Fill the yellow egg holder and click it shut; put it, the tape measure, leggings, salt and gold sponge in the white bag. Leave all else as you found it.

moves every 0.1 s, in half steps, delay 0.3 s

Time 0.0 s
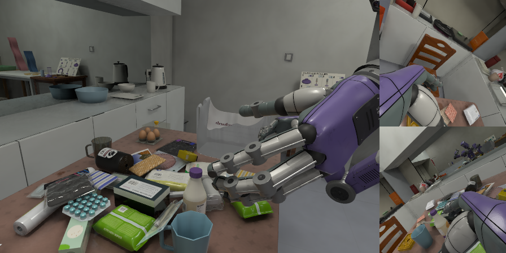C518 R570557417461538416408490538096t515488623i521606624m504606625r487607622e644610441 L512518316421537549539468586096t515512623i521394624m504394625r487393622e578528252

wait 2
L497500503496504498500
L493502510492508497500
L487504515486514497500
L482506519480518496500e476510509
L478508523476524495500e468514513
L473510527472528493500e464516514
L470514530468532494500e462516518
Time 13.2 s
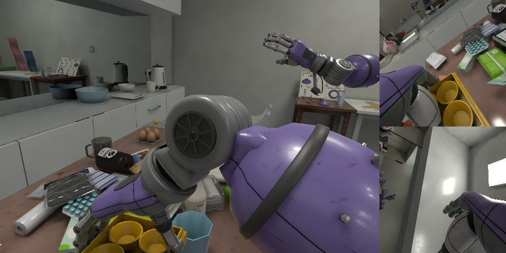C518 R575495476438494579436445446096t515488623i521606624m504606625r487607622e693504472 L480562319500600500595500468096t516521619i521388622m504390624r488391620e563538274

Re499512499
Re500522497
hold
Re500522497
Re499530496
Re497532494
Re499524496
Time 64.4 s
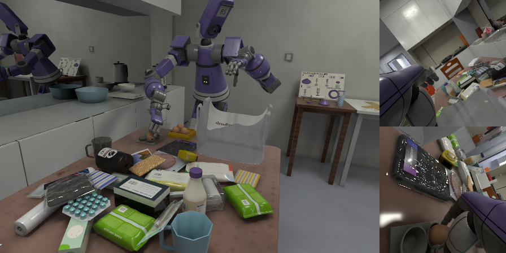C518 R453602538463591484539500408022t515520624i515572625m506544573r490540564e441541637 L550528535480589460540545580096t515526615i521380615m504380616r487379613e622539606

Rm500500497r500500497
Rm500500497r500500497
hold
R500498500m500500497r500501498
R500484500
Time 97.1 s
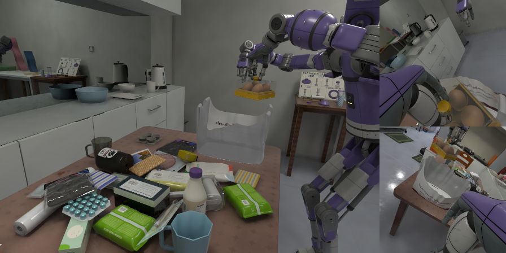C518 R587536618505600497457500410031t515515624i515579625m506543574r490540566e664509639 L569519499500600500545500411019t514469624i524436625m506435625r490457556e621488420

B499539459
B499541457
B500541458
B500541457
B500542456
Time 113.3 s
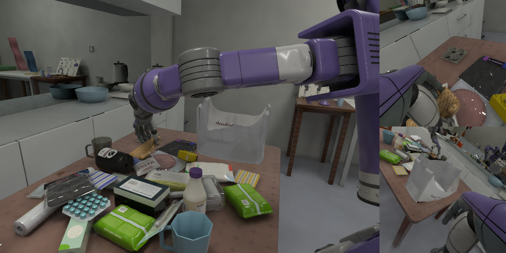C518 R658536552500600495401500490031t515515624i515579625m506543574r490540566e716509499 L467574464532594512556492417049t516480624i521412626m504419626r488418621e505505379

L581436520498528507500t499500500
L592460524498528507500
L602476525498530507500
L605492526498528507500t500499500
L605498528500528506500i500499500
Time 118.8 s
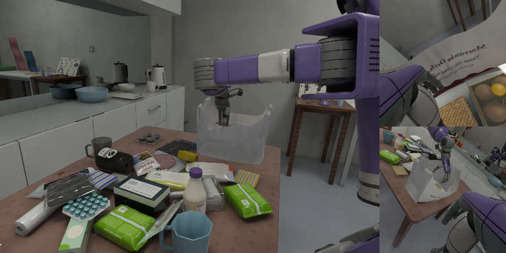C518 R658536552500600495401500490031t515515624i515579625m506543574r490540566e716509499 L543573515502599484480485403088t515505624i521402626m504402625r487401621e511508429

L461462449500462500500i500497499r500496500
L461476449500462500500
L461486446499460499500
L461492446499460499500
L460496445500462500500
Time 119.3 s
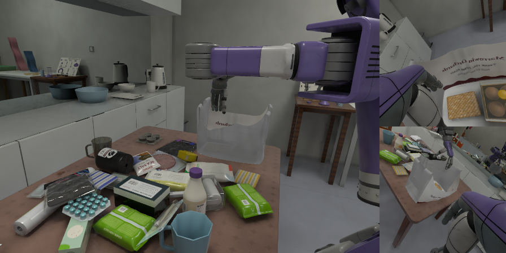C518 R658536552500600495401500490031t515515624i515579625m506543574r490540566e716509499 L534556504507599487512486402096t515512623i521396625m504394625r487393621e506501414

L460498447500462500500e494492449
L460500450499462499500
L458500452499460499500
L458504457500462500500
L456506461500462500500
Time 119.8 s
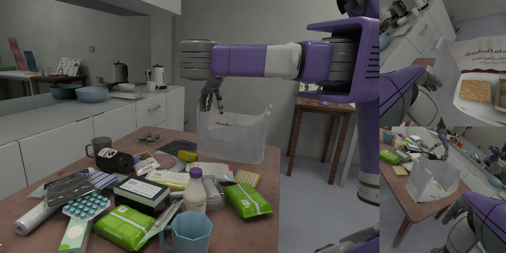C518 R658536552500600495401500490031t515515624i515579625m506543574r490540566e716509499 L524554489512599491546486412096t515512623i521394624m504394625r487393622e503500400

L452510465500460500500
L450512470500462500500
L449514477500462500500
L447516481500460500500
L445520485500462500500
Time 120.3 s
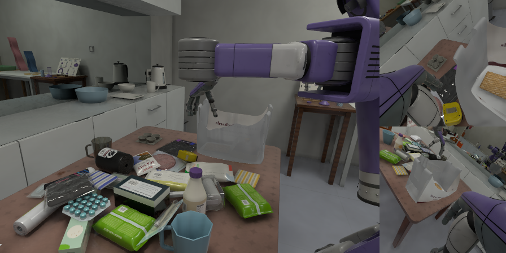C518 R658536552500600495401500490031t515515624i515579625m506543574r490540566e716509499 L512555479516599496574486434096t515512623i521394624m504394625r487393622e503501390

L442522488499460501500
L441526495499460501500e498500510
L442528499501460501500
L441528500501462501500
L441528500501462501500
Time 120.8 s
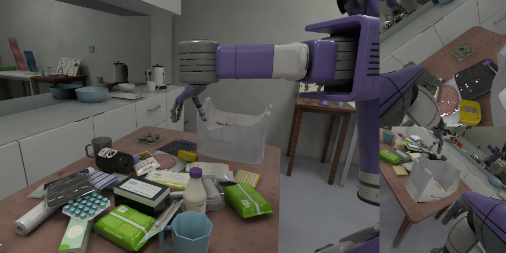C518 R658536552500600495401500490031t515515624i515579625m506543574r490540566e716509499 L499560475516599501591485460096t515512623i521394624m504394625r487393622e504502389

L441528500501462501500
L441528500500460500500
L439528502500460500500
L439528502501460501500
L441528500500460503500
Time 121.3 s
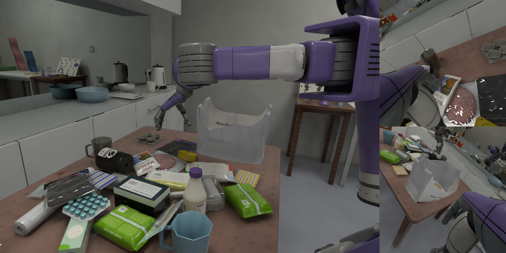C518 R658536552500600495401500490031t515515624i515579625m506543574r490540566e716509499 L482568475514599508599486498096t515512623i521394624m504394625r487393622e503504396

L441528500500460503500
L441528500501462501500
L445526502501464501500e509510549
L465518500500478500500
L487506501499492501500
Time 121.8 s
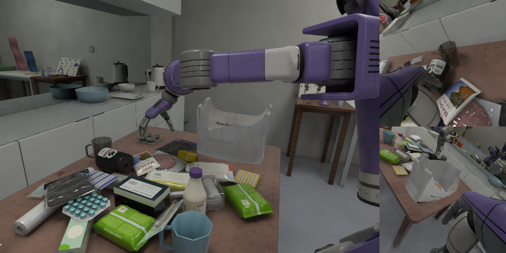C518 R658536552500600495401500490031t515515624i515579625m506543574r490540566e716509499 L468575475511599512594486530096t515512623i521394624m504394625r487393622e504508405

hold
hold
L490542509
L478584517
L478600515500502500500
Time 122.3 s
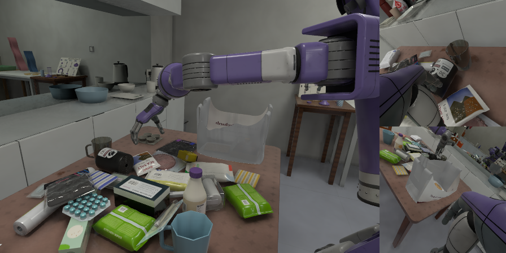C518 R658536552500600495401500490031t515515624i515579625m506543574r490540566e716509499 L460578475508599514588486546096t515512623i521394624m504394625r487393622e506509412

L484584506
L487564498
L487550495
L486540494
L488534492t500498501i500502501m500503500r500503500
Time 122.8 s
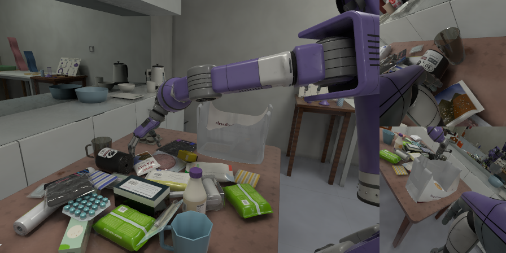C518 R658536552500600495401500490031t515515624i515579625m506543574r490540566e716509499 L456598478509599514588486545096t515512623i521394624m504394625r487393622e511521422

L490524493i500503501
L493512495t500495501m500503500
L494504500t500499500i500503501m500501500r500504500
L494502497t500490503i500509502m500505501r500507500
Lt500499500i500503500m500502500r500501500
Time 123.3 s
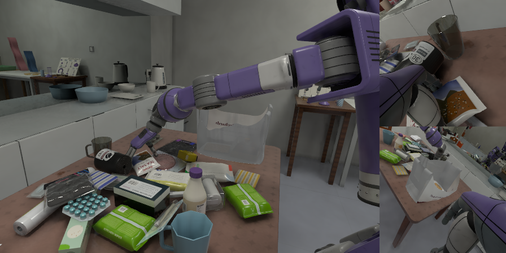C518 R658536552500600495401500490031t515515624i515579625m506543574r490540566e716509499 L453606476508599514588486545096t515510624i521396625m504396625r488397622e514525426

Li500501500m500502500r499498500
Lt500499500i500501500m500503500r499502500
Lt500492500i500508500m500508500r499509500
Lt500487500i500512500m500512500r500511500
Li500511500m500512500r500511500
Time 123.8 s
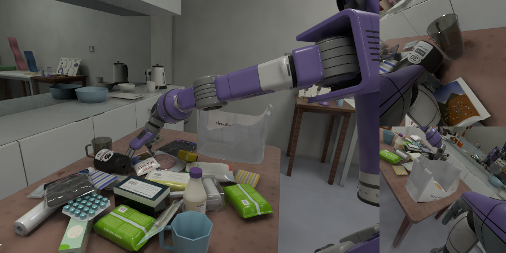C518 R658536552500600495401500490031t515515624i515579625m506543574r490540566e716509499 L452606476508599514588486545092t515506624i521400625m504399625r488400622e515525427

Lt500501500i500512500m500512500r500511500
Li500513500m500512500r500511500
Li500512500m500512500r500511500
Lt500494501i500501500m500499500r500504499
Lt500475501i500508500m500503499r500502499
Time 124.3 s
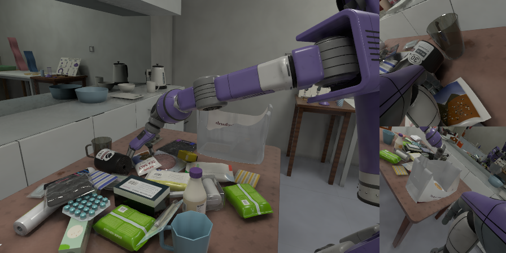C518 R658536552500600495401500490031t515515624i515579625m506543574r490540566e716509499 L452606476508599514588486545076t515504624i521412625m504413625r488414622e515525426

Lt501457498i500518498m500508498
Lt503448492i500526496m500514497
Lt503453489i500526495m500516497r500507500
Lt504459486i500527493m500519497r500512500
Lt503464485i500527492m500520496r500516500
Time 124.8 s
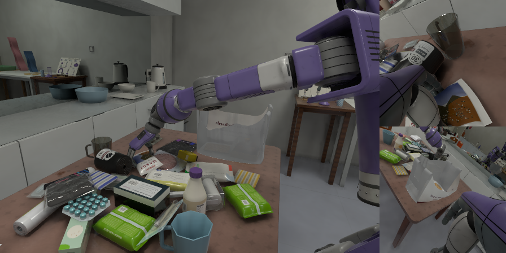C518 R658536552500600495401500490031t515515624i515579625m506543574r490540566e716509499 L452606476508599514588486545061t515494625i521419626m504417625r488417622e515525426

Lt503466486i499526492m500518496r500515500
Li499523492m500515496r500513498
Lt502470487i500521493m501514497
Lt502470486i500521493m501514496r500509497
Lt502469486
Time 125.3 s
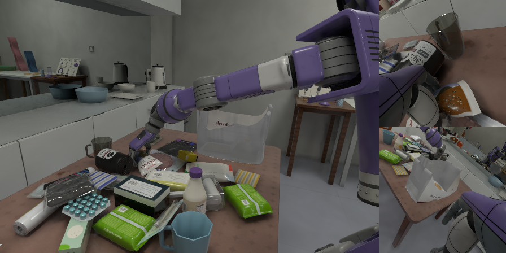C518 R658536552500600495401500490031t515515624i515579625m506543574r490540566e716509499 L452606476508599514588486545016t517467621i520438623m504434624r488430623e515525426

L500490500t502468485i500521492m500513496
L501476501i502522491m500513495
L506458503t503467484i501523491m500514495r501506498e481468479
L511440506m500514495r501506498e476458474
L515428508t502467484i496522490e477456472
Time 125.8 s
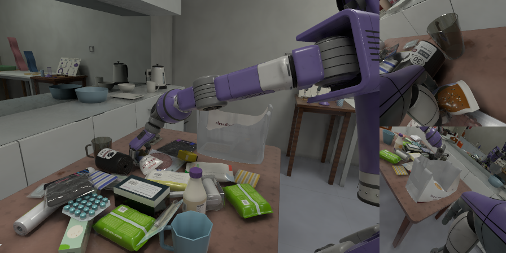C518 R658536552500600495401500490031t515515624i515579625m506543574r490540566e716509499 L452605476508599514588486545010t518465621i520441624m504439624r487434622e513524425

L515420508t502467483i497523489m501514494e480458472
L517418509r500505498e484460477
L518418508e487462480
L515434508t503467483e492470486
L507464505i498523489e496484496
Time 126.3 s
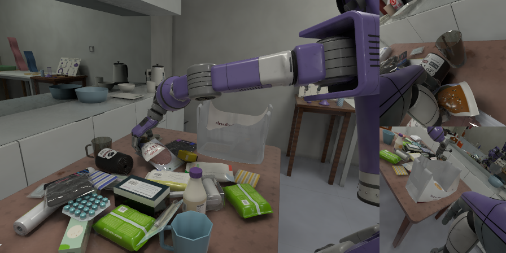C518 R658536552500600495401500490031t515515624i515579625m506543574r490540566e716509499 L455588477508599514588487545006t518464621i522443624m504442624r488436621e508514418

hold
Li499524489
hold
hold
Li501524489
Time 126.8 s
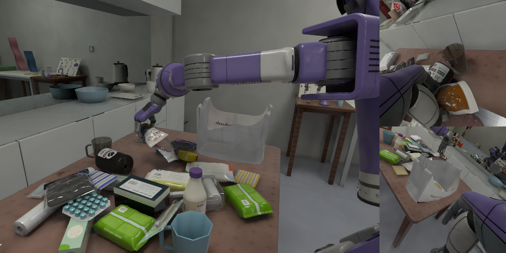C518 R658536552500600495401500490031t515515624i515579625m506543574r490540566e716509499 L457578479508599514588486545006t518463621i520442624m504442625r488436621e507510416

hold
hold
hold
hold
hold
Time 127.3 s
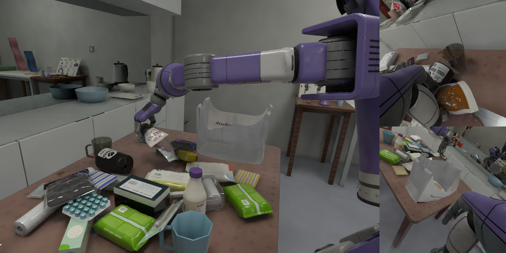C518 R658536552500600495401500490031t515515624i515579625m506543574r490540566e716509499 L457578479508599514588486545006t518463621i520443624m504442625r488436621e507510416

hold
hold
hold
hold
hold
